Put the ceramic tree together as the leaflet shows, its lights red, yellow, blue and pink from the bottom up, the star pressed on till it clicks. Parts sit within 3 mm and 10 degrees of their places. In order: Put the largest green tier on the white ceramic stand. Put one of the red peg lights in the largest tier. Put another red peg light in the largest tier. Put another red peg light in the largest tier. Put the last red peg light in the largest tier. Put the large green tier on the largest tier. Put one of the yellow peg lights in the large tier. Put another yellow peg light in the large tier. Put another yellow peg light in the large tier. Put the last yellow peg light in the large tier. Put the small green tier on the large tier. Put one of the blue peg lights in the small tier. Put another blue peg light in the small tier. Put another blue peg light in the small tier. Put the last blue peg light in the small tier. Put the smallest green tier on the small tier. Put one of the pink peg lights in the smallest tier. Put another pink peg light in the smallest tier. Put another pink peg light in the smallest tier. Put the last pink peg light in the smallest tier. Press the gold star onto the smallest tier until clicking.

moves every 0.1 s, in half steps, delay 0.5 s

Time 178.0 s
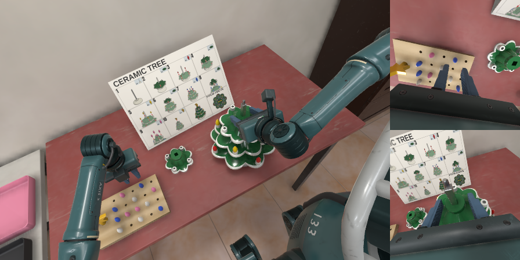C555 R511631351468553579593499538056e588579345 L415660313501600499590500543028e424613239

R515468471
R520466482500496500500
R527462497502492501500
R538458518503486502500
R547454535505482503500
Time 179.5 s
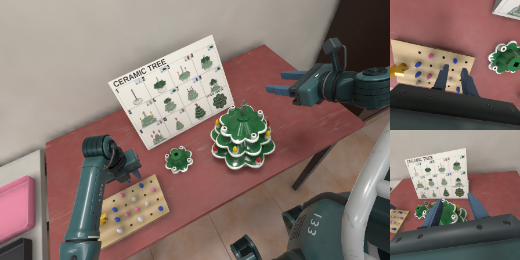C555 R535607360438543565573501568056e637588344 L415662314501600499590500543028e424613239

R550490548507468511500 L500530500
R546492544508470510500 L500530500
R537494536506474506500 L500526500
R529494529504478505500 L500520500
R520496517504484505500 L500510500
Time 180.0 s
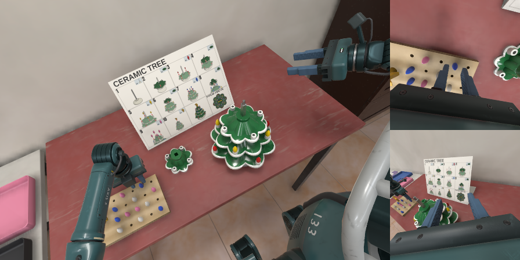C555 R548605374417534543547502588056e661610334 L415672313501600499590500544028e424616239

R513498510
R505500503502496501500
hold
hold
hold
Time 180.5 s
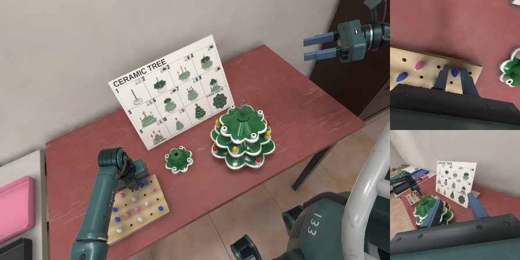C555 R558603384407526524525501597056e666616329 L415678313501600499590500544028e424618239

L500500500500500500496
hold
L500500500500500500496
L500500500500500500496
L500500500500500500496
L500500500500500500496
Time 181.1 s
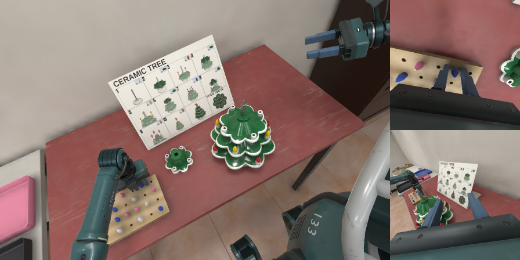C555 R559603385406525522522500597056e666617329 L416678313501600499590500544028e424618239

L500500500500500500496
L500500500500500500496
L500500500500500500496
hold
L500500500500500500496
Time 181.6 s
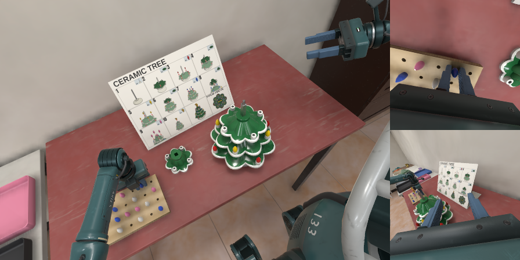C555 R559603385406525522522500597056e666617329 L415678313501600499590500544018e424618239

L500500500500500500505
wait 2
L500492500
L500484500
L499472502
L497464501
L500450500
L503440502
L514426508
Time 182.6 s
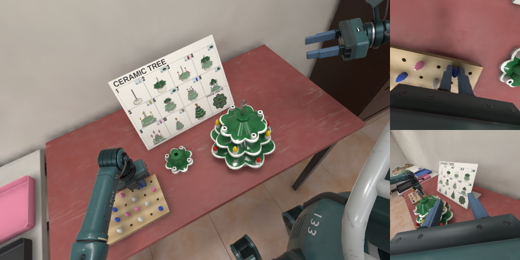C555 R559603385406525522522500597056e666617329 L415678313501600499590500544014e424618239

L527418518
L550422534
L569438545
L579448551
L581450552e522464562
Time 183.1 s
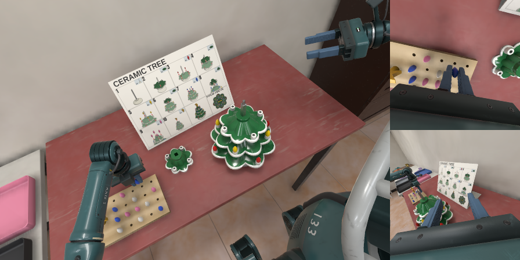C555 R559603385406525522522500597056e666617329 L415667314501600499590500544014e424615239

L581450552
L582448553500500500500
L582450553
L582450553
L581452552
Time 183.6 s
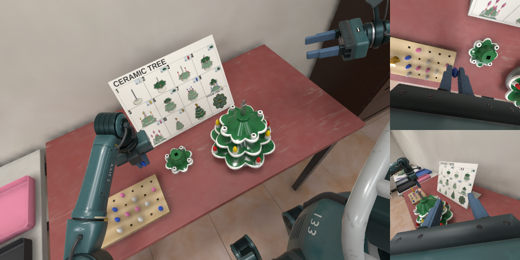C555 R559603385406525522522500597056e666617329 L429649323501600499590500544014e427608250

L582452551e554462562
L583460552500500500500e561452557
L588468552e567456556
L593478551
L596488550
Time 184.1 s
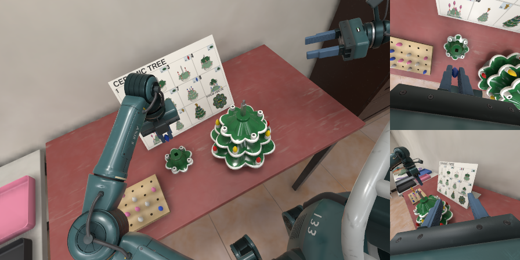C555 R559603385406525522522500597056e666617329 L451635337501600498590500544014e435599267

L595496547
L597502544
L590504540
L577508534
L553522524
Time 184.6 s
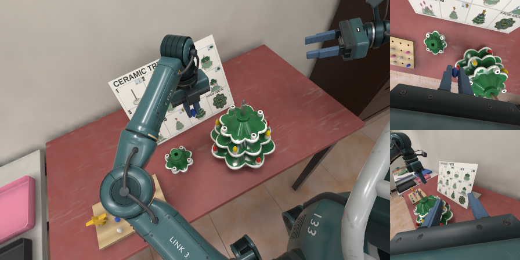C555 R559603385406525522522500597056e666617329 L473625350501600498590500544014e451589283

L533534515
L512532507
L503524502
L500512500
hold
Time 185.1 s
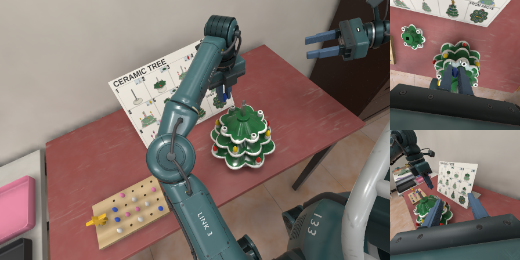C555 R559603385406525522522500597056e666617329 L497626361500600498590500544014e469589295

hold
hold
hold
L501504498
L502510497
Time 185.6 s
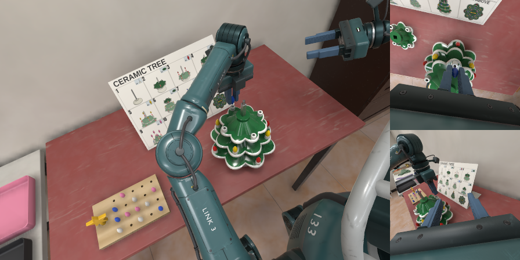C555 R559603385406525522522500597056e666617329 L501632363501600498590500544014e471592298

L502514497
L501514498
L500514500
L500512500
L500512500
L501512498
L500512500
L498510499
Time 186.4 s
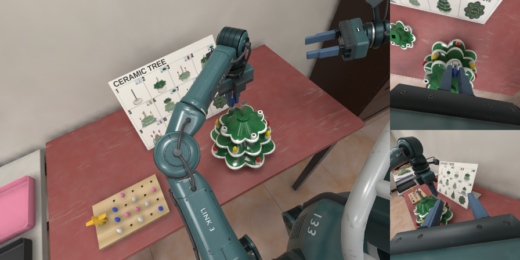C555 R559603385406525522522500597056e666617329 L502635362501600498590500544014e470593297

hold
hold
hold
L500502500500500500514
hold
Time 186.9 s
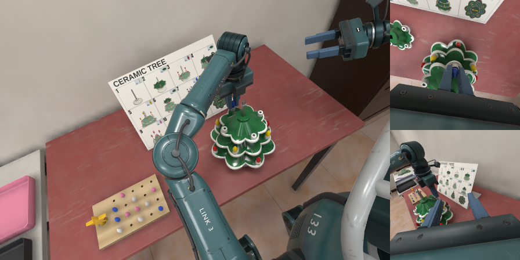C555 R559603385406525522522500597056e666617329 L502638362501600498590500544014e469594298

hold
hold
hold
hold
L500492500
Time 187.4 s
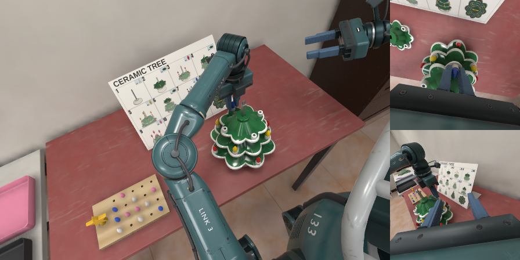C555 R559603385406525522522500597056e666617329 L502638362501600499590500544021e468594298

L500482500
L503470499
L503460499
L502452501
L498450499
L485458491500504500500
L465466481500506500500
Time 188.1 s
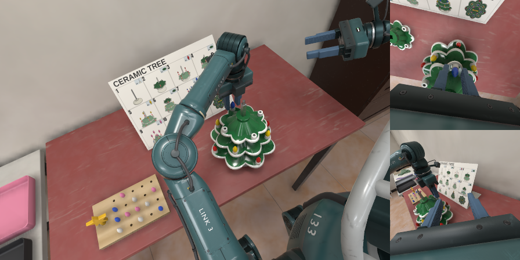C555 R559603385406525522522500597056e666617329 L501637362501600499590500544028e469594297

L439482469500510500500
L423498457500512500500
L411506450500514500500
L408506448500514500500
L408506448497514501500
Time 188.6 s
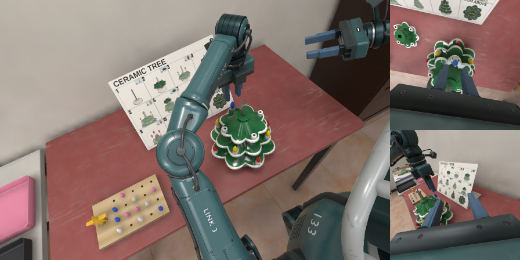C555 R559603385406525522522500597056e666617329 L501626362501600499590500543028e472589297

L408510448497516501500e436510439
L410516447500516500500e438512436
L410520444500516500500
L413526444500518500500
L417530444500518500500
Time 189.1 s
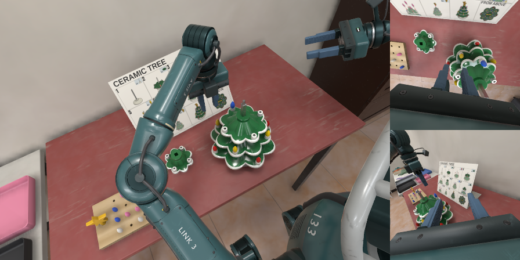C555 R559603385406525522522500597056e666617329 L481624351501600499594500533028e454589285

L418534442500520500500
L418536442497520501500
L418538442497520501500
L419540440500520500500
L419538440500520500500
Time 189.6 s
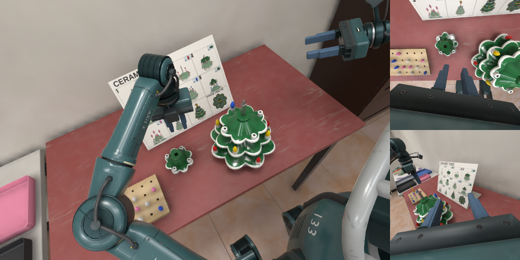C555 R559603385406525522522500597056e666617329 L457628337500600499598500518028e438594268

L420538443500518500500
L418538442499518502500e488524437
L420538443499520502500e491522441
L420536443500520500500e493524445
L419536445500520500500
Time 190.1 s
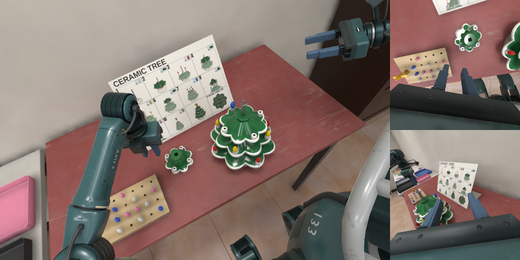C555 R559603385406525522522500597056e666617329 L436638322500600499600500500028e428603250

L419538445500520500500
L423536450500518500500
L438540456499514502500
L455546466499512502500
L473550482
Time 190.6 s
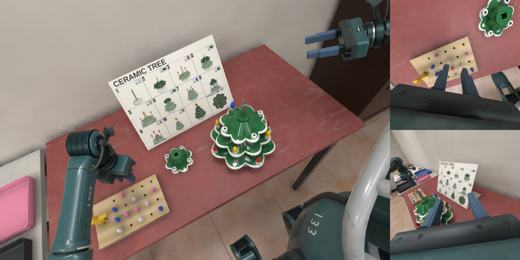C555 R559603385406525522522500597056e666617329 L415648308500600499598500482028e424610234

L490554494
L500548500
L500538500
L498532499
L500532500
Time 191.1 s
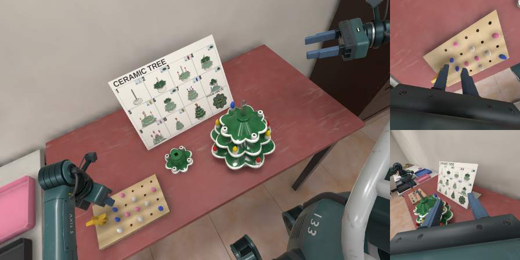C555 R559603385406525522522500597056e666617329 L397659296500600498595500468028e424616225

L501532498
L500532500
L500526500
L500520500
hold
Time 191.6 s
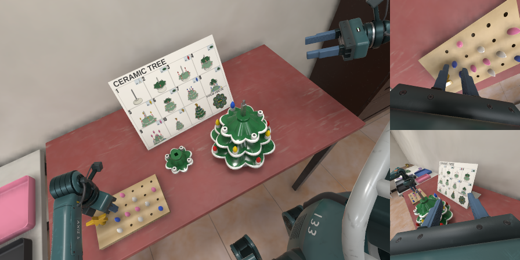C555 R559603385406525522522500597056e666617329 L396670295499600498594500467028e424619223

L500504500
hold
hold
hold
L502500501500500500496
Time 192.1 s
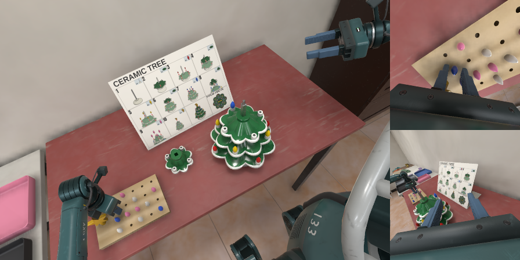C555 R559603385406525522522500597056e666617329 L396677295499600498595500467028e424620223

hold
L500500500500500500496
hold
L500500500500500500496
hold
L500500500500500500496
hold
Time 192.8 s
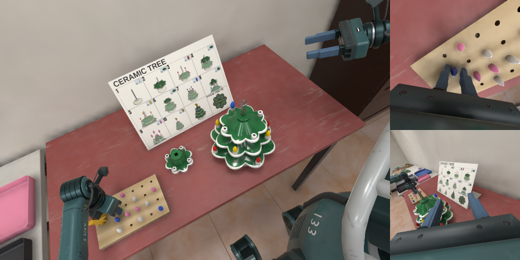C555 R559603385406525522522500597056e666617329 L396678295499600498595500467024e424621223

L500500500500500500496
hold
L500500500500500500496
L501500498500500500505
hold
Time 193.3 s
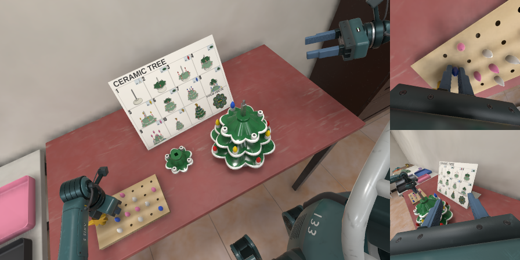C555 R559603385406525522522500597056e666617329 L396678295499600498595500467014e424621223

hold
L500492500
L500484500
L501472498
L501464498
L502454501
L502444504
L512430507498504499500e501476510
L525420513500508500500
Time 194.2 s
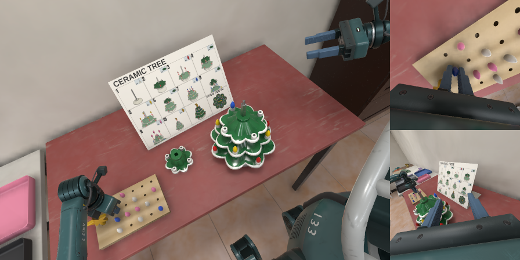C555 R559603385406525522522500597056e666617329 L396676295499600499595500467014e424620223

L549428524500514500500
L573446534498518499500
L587458542498522499500
L590464544501522498500
L589464546501522498500
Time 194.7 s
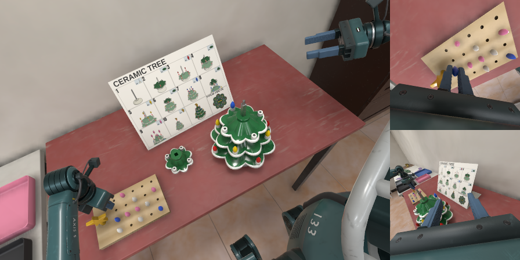C555 R559603385406525522522500597056e666617329 L398661296499600498594500466014e424617224

L589464546500522500500e506472545
L587464545500524500500e508468549
L588464543501524498500
L588466543499524497500
L590466544500522500500
